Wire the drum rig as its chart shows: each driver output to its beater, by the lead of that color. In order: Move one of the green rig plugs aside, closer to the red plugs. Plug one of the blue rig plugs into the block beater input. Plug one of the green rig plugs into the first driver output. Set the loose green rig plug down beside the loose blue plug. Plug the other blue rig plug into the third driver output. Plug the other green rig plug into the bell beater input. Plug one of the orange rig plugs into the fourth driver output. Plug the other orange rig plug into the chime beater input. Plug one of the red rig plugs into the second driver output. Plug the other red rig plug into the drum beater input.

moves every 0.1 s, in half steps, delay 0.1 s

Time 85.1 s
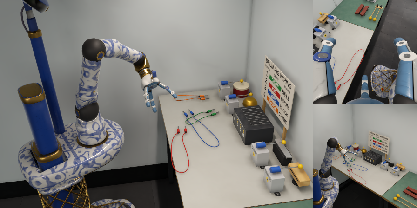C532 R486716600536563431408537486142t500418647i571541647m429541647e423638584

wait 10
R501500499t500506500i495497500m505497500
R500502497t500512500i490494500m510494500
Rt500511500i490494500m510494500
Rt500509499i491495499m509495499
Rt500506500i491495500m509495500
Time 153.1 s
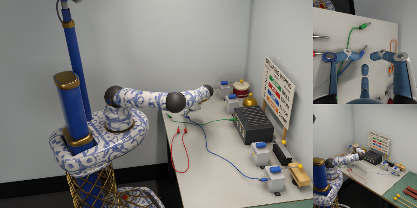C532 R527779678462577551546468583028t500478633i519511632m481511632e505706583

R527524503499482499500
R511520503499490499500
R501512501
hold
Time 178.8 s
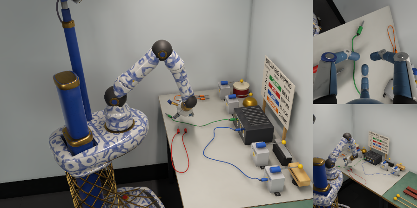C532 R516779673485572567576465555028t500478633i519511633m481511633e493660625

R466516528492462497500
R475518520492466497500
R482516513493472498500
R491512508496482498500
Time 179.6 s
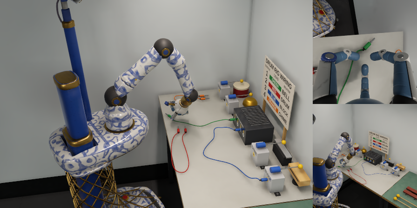C532 R507785680466578552550469581028t500478633i519511633m481511633e494663636

R487508515500496500500
R473518530500490500500
R466524537499490501500
R469524534500490500500
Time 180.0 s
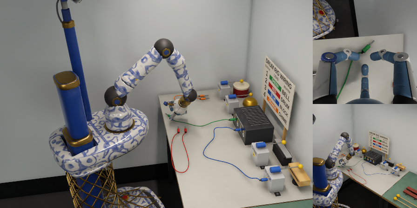C532 R504787683464578551548469582028t500478633i519511633m481511633e495664638

R476526524
R487528515500498500500
R494524505
R499518501
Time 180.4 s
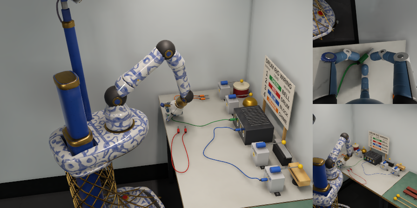C532 R499792688462578549544469584028t500478633i519511633m481511633e497668642

R500510500e509510492
R500508500
hold
Rm498498501
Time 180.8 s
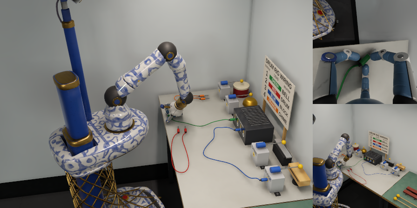C532 R499795688462579549544469584027t500479632i519511633m482512632e498670641

Rt500499501
hold
Rt500502501i498498500m500497501
R501508504t500505501i496497500m502496501
R502508509i496497500
Rt500504500i495497500m503496500
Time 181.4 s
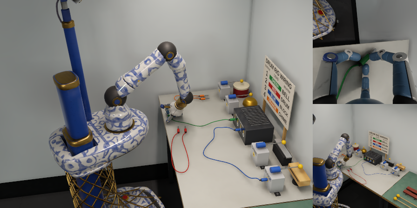C532 R499795688462579548544470584022t500482633i517510633m484511632e498670642

Rt500504500i496498500m503497501
R498506504t500501499i498499499m500498500
Rt500503498i495498497m503496498
Rt500504497i493496495m505495496
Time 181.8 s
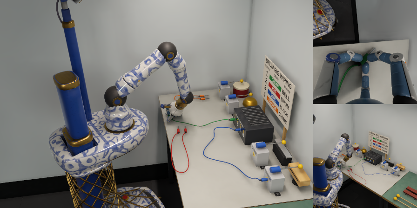C532 R500795689462579548544469584014t500485632i513507632m488509632e498670642

hold
Rt500505498
Ri498499500
R499498501
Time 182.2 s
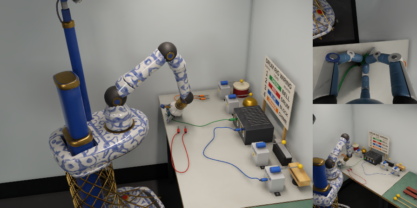C532 R500795689462579549544469584010t500485632i509505629m488509631e499670642

R500488500
R503476497m505494496
R505466493t500502498i502501501m503495497
R505462493i502501502m502495498
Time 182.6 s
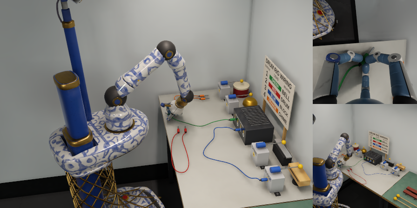C532 R500792689462578549544469584010t500486632i509505630m488509632e497668642

R506464495i503501502m501496498
R503476497t500502499i502501502
Ri500500499
Ri499500499
